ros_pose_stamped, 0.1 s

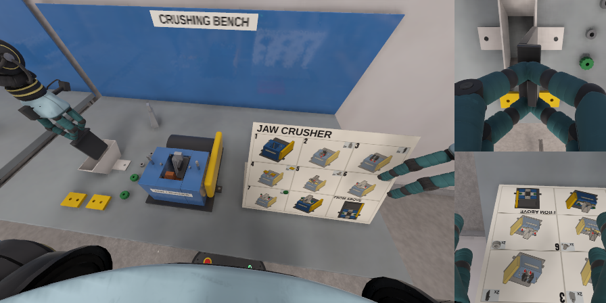R 284 -367 271, 0 0 -100, 0 100 0, 112, tips 19 -66 131, 19 66 131, -19 66 131, -19 -66 131. L 426 521 196, 0 0 -100, -4 -100 0, 0, tips 20 2 127, 19 -5 129, -19 -5 129, -19 5 130. Camera 127 8 546, 60 5 -80, 9 -100 0
right_pose: {position: {x: 0.2839, y: -0.3671, z: 0.2712}, orientation: {x: 0.000, y: -1.000, z: 0.001, w: 0.001}}
right_gripper: {position: 0.1117}
right_thumb: {thumb_x: 0.0186, thumb_y: -0.0659, thumb_z: 0.1311}
right_index: {index_x: 0.0186, index_y: 0.0657, index_z: 0.1312}
right_middle: {middle_x: -0.0186, middle_y: 0.0657, middle_z: 0.1312}
right_ring: {ring_x: -0.0186, ring_y: -0.0657, ring_z: 0.1312}
left_pose: {position: {x: 0.4262, y: 0.5215, z: 0.1962}, orientation: {x: 1.000, y: -0.021, z: 0.000, w: 0.002}}
left_gripper: {position: 0.0000}
left_thumb: {thumb_x: 0.0197, thumb_y: 0.0016, thumb_z: 0.1274}
left_index: {index_x: 0.0186, index_y: -0.0052, index_z: 0.1294}
left_middle: {middle_x: -0.0186, middle_y: -0.0048, middle_z: 0.1293}
left_ring: {ring_x: -0.0186, ring_y: 0.0050, ring_z: 0.1297}

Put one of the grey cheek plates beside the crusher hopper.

right_pose: {position: {x: 0.2837, y: -0.3673, z: 0.2712}, orientation: {x: 0.000, y: -1.000, z: 0.000, w: 0.001}}
right_thumb: {thumb_x: 0.0186, thumb_y: -0.0658, thumb_z: 0.1312}
left_pose: {position: {x: 0.4256, y: 0.5240, z: 0.1953}, orientation: {x: 1.000, y: -0.021, z: 0.000, w: 0.001}}
left_gripper: {position: 0.0003}
left_thumb: {thumb_x: 0.0182, thumb_y: -0.0126, thumb_z: 0.1185}
left_index: {index_x: 0.0186, index_y: 0.0237, index_z: 0.1087}
left_middle: {middle_x: -0.0186, middle_y: 0.0234, middle_z: 0.1095}
left_ring: {ring_x: -0.0186, ring_y: -0.0240, ring_z: 0.1090}
